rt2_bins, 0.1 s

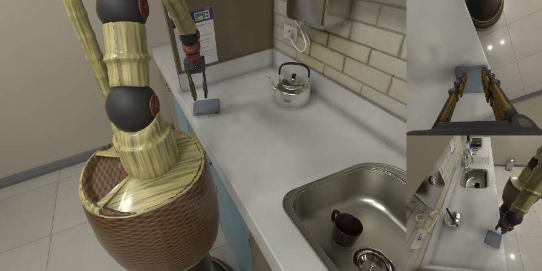R 329 503 1023, 0 -1 -100, -93 36 0, 38. Camera 59 -608 1654, 17 77 -61, 94 -32 -15

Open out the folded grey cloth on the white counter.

0 124 142 129 128 127 129 187
